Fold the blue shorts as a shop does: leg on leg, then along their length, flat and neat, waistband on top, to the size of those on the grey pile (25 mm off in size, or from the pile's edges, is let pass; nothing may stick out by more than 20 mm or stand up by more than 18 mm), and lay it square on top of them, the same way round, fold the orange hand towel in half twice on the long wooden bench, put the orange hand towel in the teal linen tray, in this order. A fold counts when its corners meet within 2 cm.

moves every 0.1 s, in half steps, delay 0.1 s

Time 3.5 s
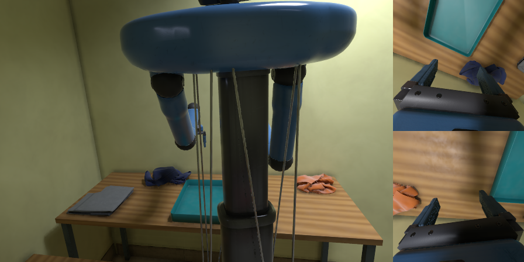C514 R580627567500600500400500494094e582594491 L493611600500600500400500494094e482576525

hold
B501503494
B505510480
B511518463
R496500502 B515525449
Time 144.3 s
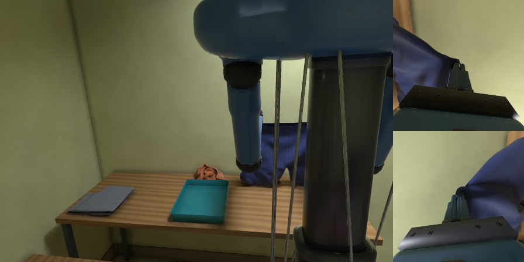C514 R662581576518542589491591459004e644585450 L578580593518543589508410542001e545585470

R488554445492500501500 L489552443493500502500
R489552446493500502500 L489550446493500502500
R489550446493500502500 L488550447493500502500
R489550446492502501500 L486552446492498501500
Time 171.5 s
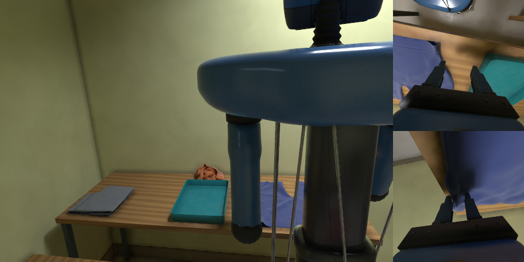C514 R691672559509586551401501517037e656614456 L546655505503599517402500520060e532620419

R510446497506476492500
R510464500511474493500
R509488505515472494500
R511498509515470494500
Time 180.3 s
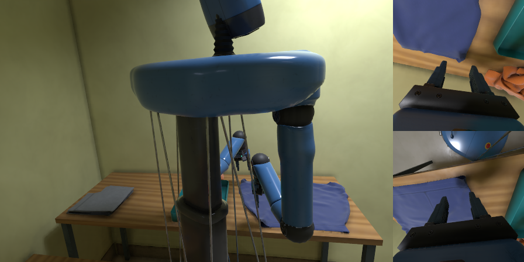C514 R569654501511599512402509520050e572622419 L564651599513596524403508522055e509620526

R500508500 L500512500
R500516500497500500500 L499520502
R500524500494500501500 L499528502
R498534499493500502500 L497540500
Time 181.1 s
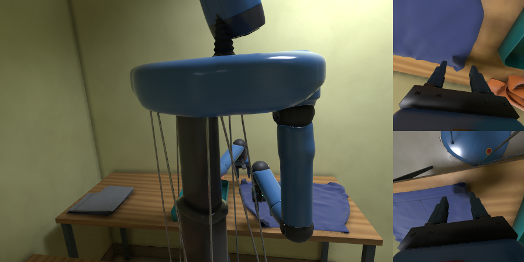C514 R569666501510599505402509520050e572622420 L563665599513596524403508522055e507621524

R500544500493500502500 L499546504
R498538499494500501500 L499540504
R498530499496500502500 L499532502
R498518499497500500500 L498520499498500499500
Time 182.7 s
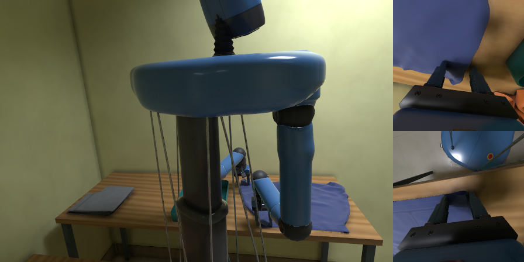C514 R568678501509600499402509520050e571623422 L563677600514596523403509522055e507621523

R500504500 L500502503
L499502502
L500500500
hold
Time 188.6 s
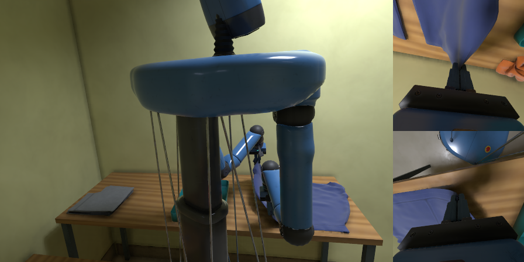C514 R576663499505599510402503520006e570622415 L586638596511592538402503521006e522617529

R507486498504500501500 L544470489506498502500
R507488498 L539476490
R504492498502500501500 L527482491503500500500
R503496500 L515490494
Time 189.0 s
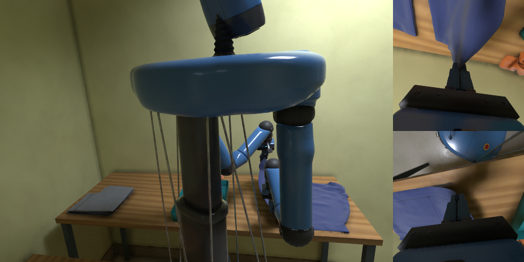C514 R578660499503599513402501521006e569621414 L595631594509590542402500520006e530613530

L507494498502500501500
R500498500
hold
hold
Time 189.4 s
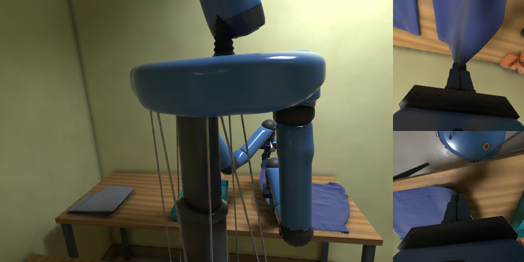C514 R578660499503599513402500521006e569621415 L597630593508590543402499520006e531612530

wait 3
B502498500
B507490500
B514479500
B521468500
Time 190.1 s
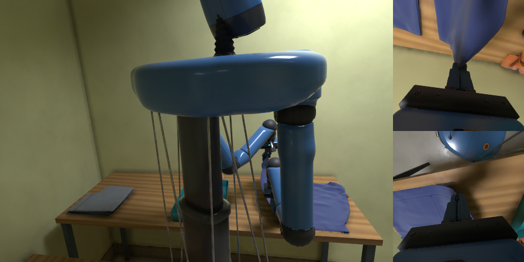C514 R580659499504599513402501521006e571621414 L600630593509590543402500520006e533612530

B527460499
B531454499
R504500498502498501500 B534450500
B535449500
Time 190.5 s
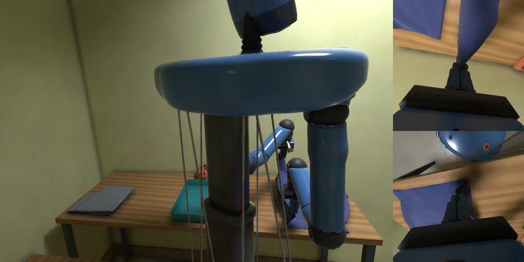C514 R603659494503599513402500521006e590621410 L623630588508590543402499520006e553613526

R497500500500500500500 B533451499
B530455499
B526461500
B521469500
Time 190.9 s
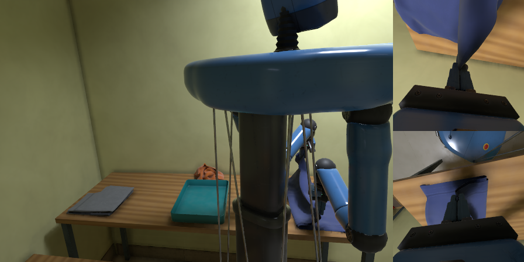C514 R628660489503599513402500520006e616621404 L648630582508590543402499520006e579612520

B515479500
R494496501 B507490500
hold
hold
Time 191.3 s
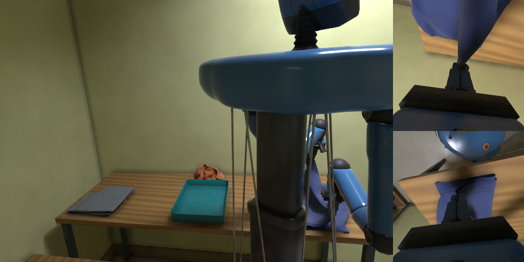C514 R638660487502599513402499520006e628621402 L658630580508590543402499520006e591612518

hold
hold
hold
hold
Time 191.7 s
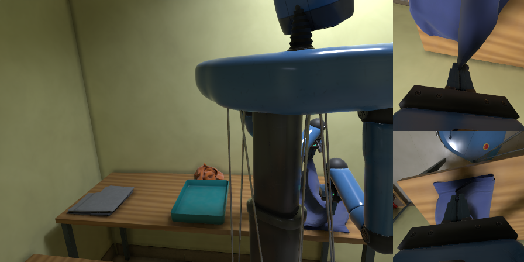C514 R637659487503599513402500520006e627621402 L656630581508590543402499520006e590612518

hold
hold
hold
hold
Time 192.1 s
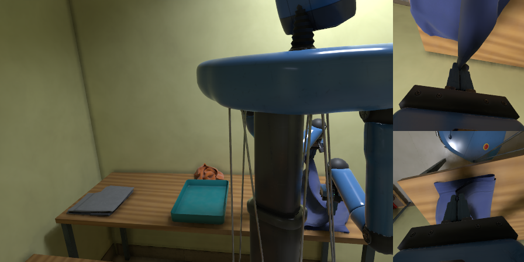C514 R637659487503599513402500520006e627621402 L657630581508590543402499520006e591612518

hold
hold
hold
hold
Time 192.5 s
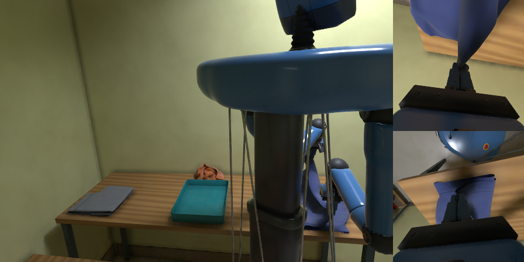C514 R637659487503599513402500520006e627621402 L657630581508590543402499520006e590612518

R498502499 L498502499
R500514500e500514500 L500514500e500514500
R500530500e500532500 L500530500e500532500
R500542500e500542500 L500542500e500542500
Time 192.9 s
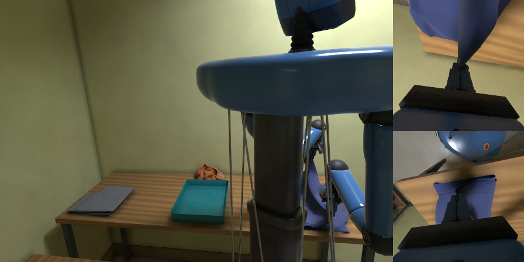C514 R637662487503599513402500520006e627622402 L657633581508590543402499520006e590614518

R500544500e500542500 L500544500e498542499
R500540500e500540500 L500540500e500540500
R500528500e500536503 L500528500e502534501
hold
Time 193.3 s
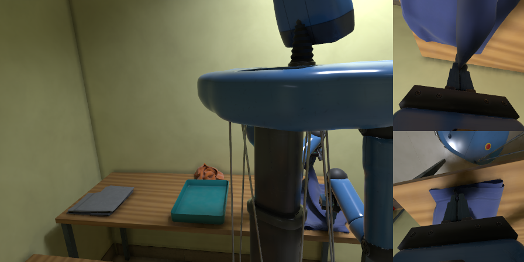C514 R637671487503599513402500520006e627631402 L657642581508590543402499520006e590623518

hold
hold
hold
hold
hold
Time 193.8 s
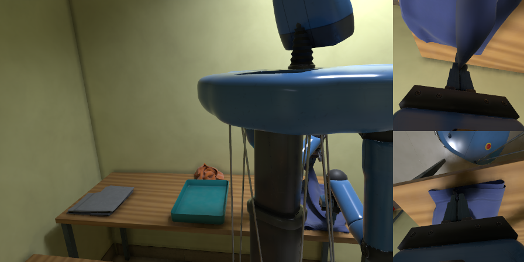C514 R637672487503599513402500520006e627634402 L657642581508590543402499520006e590625518

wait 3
L504500498
R501498498500500503500 L510502497502500501500
R505496497501498508500 L521506496
R508496496501498511500 L529508495503498502500
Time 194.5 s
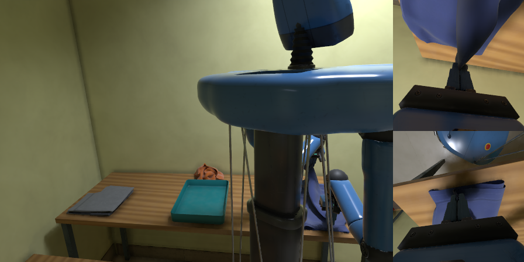C514 R637671487501599513402498520006e627634402 L658643580508590544402499520006e591625518

R510498497500498513500 L536508493505496504500
R510498497499498514500 L539512492505498504500
R511498496499498514500 L540516491506498502500
R510498497500498516500 L540518491504498501500
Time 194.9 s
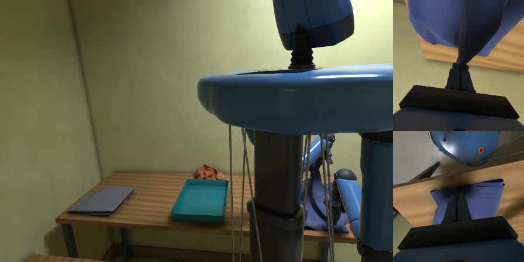C514 R640671486491599513402488518006e625634403 L666646579505588547402495518006e596622518

R510498497500498516500 L539520492505498504500
R508498496500498516500 L539522495505496504500
R507500498500498516500 L538526494503496502500
R507500498500500516500 L533528493503498502500
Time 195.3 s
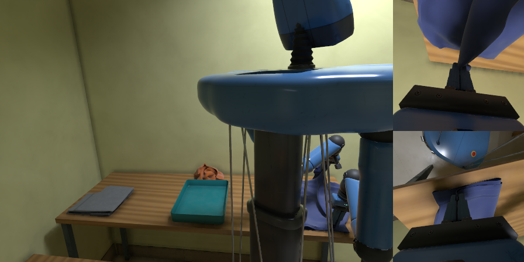C514 R641671485478597513404476517006e624634406 L675651577501587550401492515006e602619517

R507502498500500513500 L531530493502498504500
R504502498500498510500 L529532492502498504500
R504504498500500510500 L528534494500498503500
R504506498500500510500 L525536494500498503500
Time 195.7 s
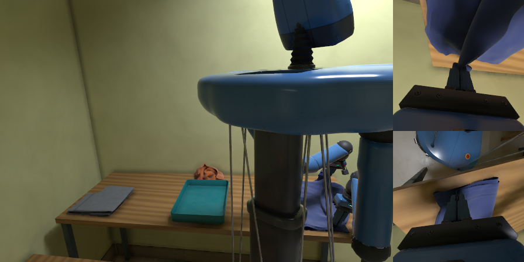C514 R643671485469594513407467516006e624635408 L682658576497586551401489513006e608614517

R504506498500498510500 L522538497500498503500
R504506498498500509500 L521540496500498503500
R503506500499500507500 L517536498500498503500
R502506501501500506500 L512530497500500503500
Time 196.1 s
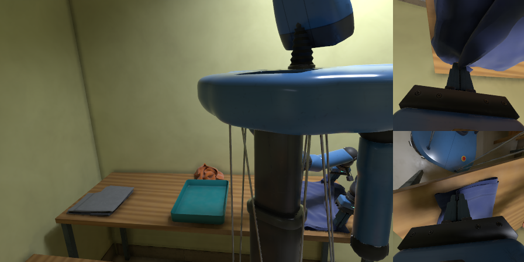C514 R644673485463592513409461516006e624635410 L686666575494586551402486511006e615608518

R500504500501500506500 L510520497
R501500498 L506512499500500500500
L503506500
hold
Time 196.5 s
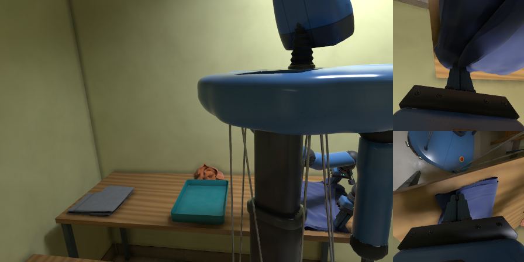C514 R644674485460591513411458516006e624635411 L689671575493585551402485511006e619604519

hold
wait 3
L501500498
hold
hold
